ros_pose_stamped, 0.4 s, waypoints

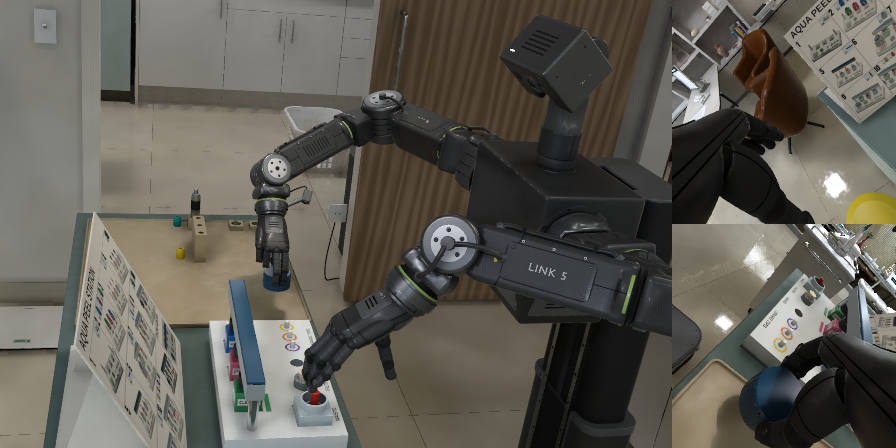R 430 -294 94, 0 -1 -100, 2 100 -1, 45, tips 13 12 105, 20 69 105, 5 69 105, -9 35 47, -18 35 43. L 453 343 290, 0 0 -100, -100 0 0, 81, tips 13 10 103, 18 -89 104, 3 -90 105, -11 -90 102, -24 -88 86. Base. Camera 709 1143 836, -24 -89 -39, -97 21 11
right_pose: {position: {x: 0.4301, y: -0.2938, z: 0.0936}, orientation: {x: 0.009, y: 1.000, z: -0.004, w: 0.000}}
right_gripper: {position: 0.0450}
right_thumb: {thumb_x: 0.0125, thumb_y: 0.0115, thumb_z: 0.1047}
right_index: {index_x: 0.0199, index_y: 0.0692, index_z: 0.1052}
right_middle: {middle_x: 0.0052, middle_y: 0.0690, middle_z: 0.1051}
right_ring: {ring_x: -0.0087, ring_y: 0.0349, ring_z: 0.0473}
right_little: {little_x: -0.0182, little_y: 0.0348, little_z: 0.0432}
left_pose: {position: {x: 0.4533, y: 0.3430, z: 0.2897}, orientation: {x: 0.707, y: -0.707, z: -0.001, w: 0.001}}
left_gripper: {position: 0.0806}
left_thumb: {thumb_x: 0.0126, thumb_y: 0.0103, thumb_z: 0.1033}
left_index: {index_x: 0.0177, index_y: -0.0890, index_z: 0.1043}
left_middle: {middle_x: 0.0033, middle_y: -0.0895, middle_z: 0.1053}
left_ring: {ring_x: -0.0106, ring_y: -0.0901, ring_z: 0.1021}
left_little: {little_x: -0.0237, little_y: -0.0879, little_z: 0.0857}
base: {forward: 0.0000, left: 0.0000, turn_left: 0.000}

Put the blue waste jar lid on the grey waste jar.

right_pose: {position: {x: 0.4292, y: -0.1300, z: 0.1228}, orientation: {x: -0.214, y: 0.977, z: -0.002, w: 0.001}}
right_gripper: {position: 0.0300}
right_thumb: {thumb_x: 0.0138, thumb_y: 0.0262, thumb_z: 0.1027}
right_index: {index_x: 0.0190, index_y: 0.0610, index_z: 0.1046}
right_middle: {middle_x: 0.0054, middle_y: 0.0602, middle_z: 0.1032}
right_ring: {ring_x: -0.0089, ring_y: 0.0351, ring_z: 0.0470}
right_little: {little_x: -0.0177, little_y: 0.0340, little_z: 0.0438}
left_pose: {position: {x: 0.4533, y: 0.3433, z: 0.2896}, orientation: {x: 0.707, y: -0.707, z: 0.000, w: 0.001}}
base: {forward: 0.0001, left: 0.0000, turn_left: 0.000}
